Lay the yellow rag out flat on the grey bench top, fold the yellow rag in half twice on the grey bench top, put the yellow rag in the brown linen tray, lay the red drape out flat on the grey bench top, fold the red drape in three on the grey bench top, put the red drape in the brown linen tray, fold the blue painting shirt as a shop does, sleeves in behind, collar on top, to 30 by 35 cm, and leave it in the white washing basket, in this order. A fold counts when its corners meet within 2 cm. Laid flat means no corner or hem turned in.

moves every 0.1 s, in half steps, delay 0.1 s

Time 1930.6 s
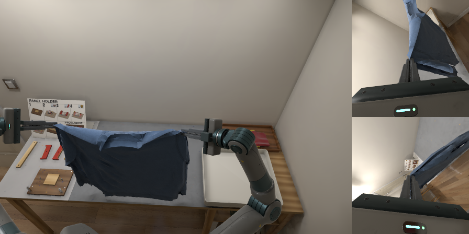C544 R509672408432547556496574433004e589714347 L378672415573547548496574433002e297716363

hold
hold
hold
hold
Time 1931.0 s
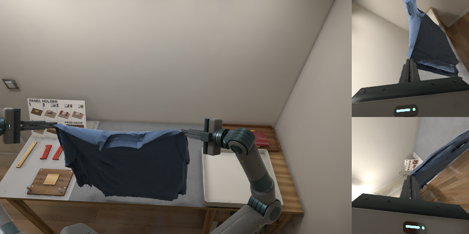C544 R509672408432547556496574433004e589714347 L378672415573547548496574433002e297716363

hold
hold
hold
hold
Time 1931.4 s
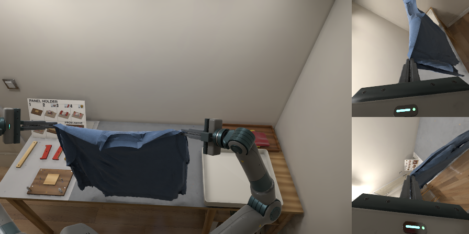C544 R509672408432547556496574433004e589714347 L378672415573547548496574433002e297716363

hold
hold
hold
hold
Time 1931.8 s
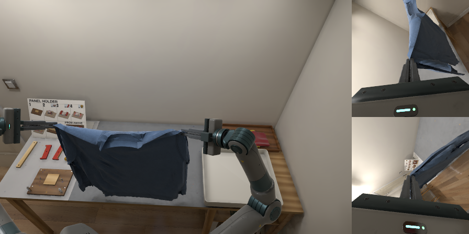C544 R509672408432547556496574433004e589714347 L378672415573547548496574433002e297716363

hold
hold
hold
hold
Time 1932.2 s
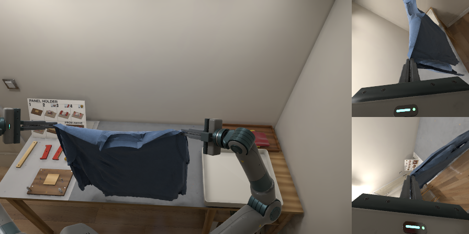C544 R509672408432547556496574433004e589714347 L378672415573547548496574433002e297716363

hold
hold
hold
hold
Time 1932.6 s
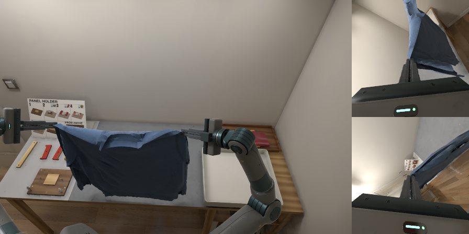C544 R509672408432547556496574433004e589714347 L378672415573547548496574433002e297716363

hold
hold
hold
hold
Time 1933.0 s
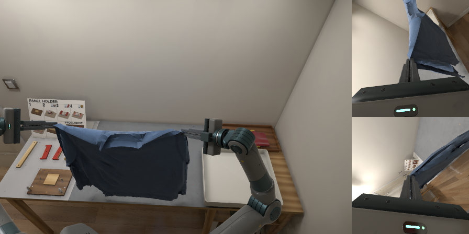C544 R509672408432547556496574433004e589714347 L378672415573547548496574433002e297716363

hold
hold
hold
hold
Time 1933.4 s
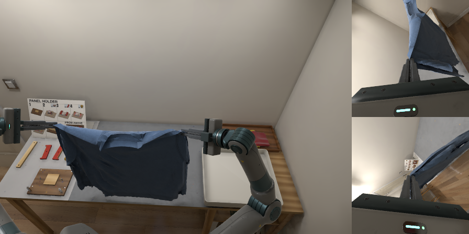C544 R509672408432547556496574433004e589714347 L378672415573547548496574433002e297716363

hold
hold
hold
hold
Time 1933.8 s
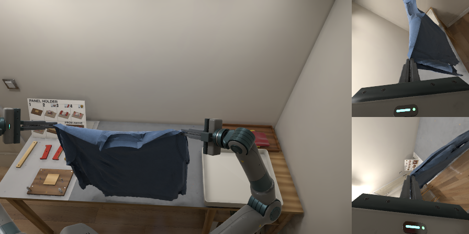C544 R509672408432547556496574433004e589714347 L378672415573547548496574433002e297716363

hold
hold
hold
hold
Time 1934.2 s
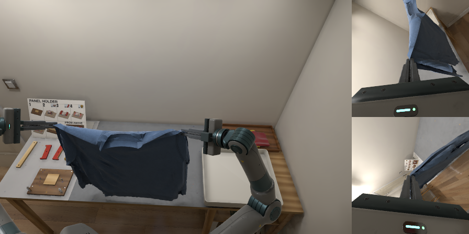C544 R509672408432547556496574433004e589714347 L378672415573547548496574433002e297716363

hold
hold
hold
hold
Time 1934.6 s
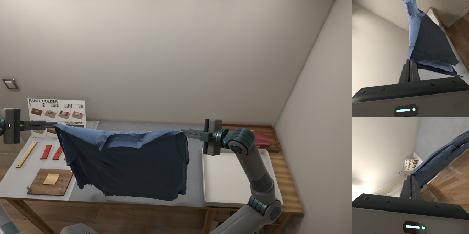C544 R509672408432547556496574433004e589714347 L378672415573547548496574433002e297716363

hold
hold
hold
hold
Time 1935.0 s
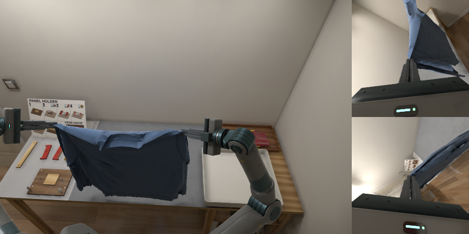C544 R509672408432547556496574433004e589714347 L378672415573547548496574433002e297716363

hold
hold
hold
hold
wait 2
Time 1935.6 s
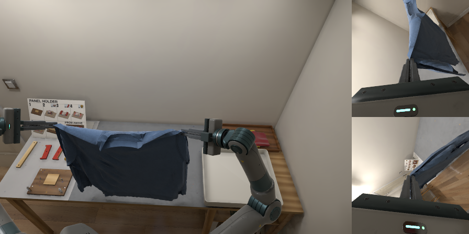C544 R509672408432547556496574433004e589714347 L378672415573547548496574433002e297716363

hold
hold
hold
hold
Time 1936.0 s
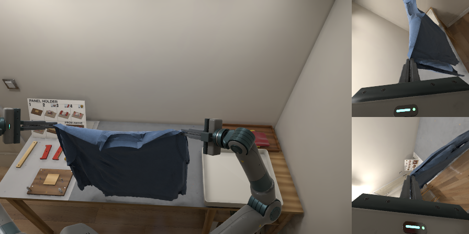C544 R509672408432547556496574433004e589714347 L378672415573547548496574433002e297716363

hold
hold
hold
hold
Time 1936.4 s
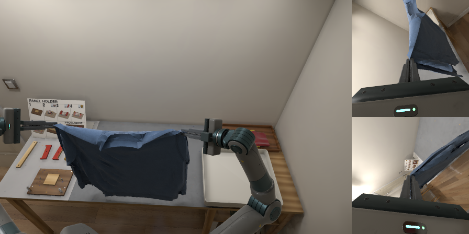C544 R509672408432547556496574433004e589714347 L378672415573547548496574433002e297716363

hold
hold
hold
hold
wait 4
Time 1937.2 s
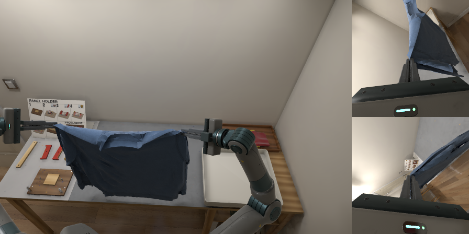C544 R509672408432547556496574433004e589714347 L378672415573547548496574433002e297716363

hold
hold
hold
hold
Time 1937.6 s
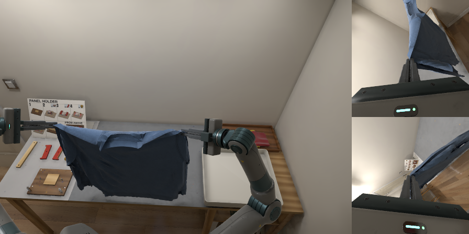C544 R509672408432547556496574433004e589714347 L378672415573547548496574433002e297716363

hold
hold
hold
hold
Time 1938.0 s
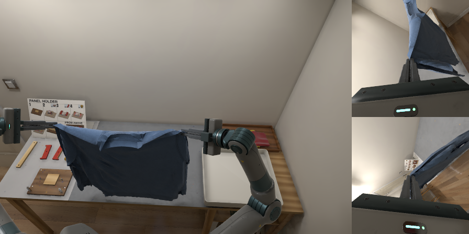C544 R509672408432547556496574433004e589714347 L378672415573547548496574433002e297716363

hold
R501496490 L500498492
R499496483 L499498486
R499498475 L500500476
R497500468 L500502467
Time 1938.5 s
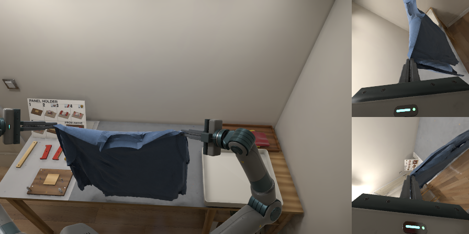C544 R509672406432547556496574433004e589714347 L378672414573547549496574433002e297716363

R498502463 L500506462
R500504462 L498508460501500499500
R500506465 L497510462
R499510469 L498516466
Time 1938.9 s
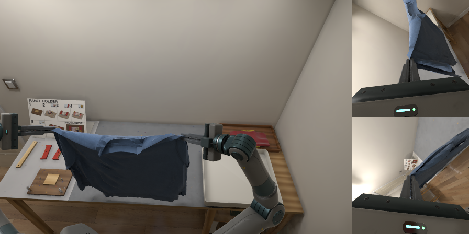C544 R509673400432547557496574433004e592715344 L378673408573547549497575434002e294717359

R499518472 L500520470
R497524476 L500524476
R498528479 L502530480
R498528482 L502532483
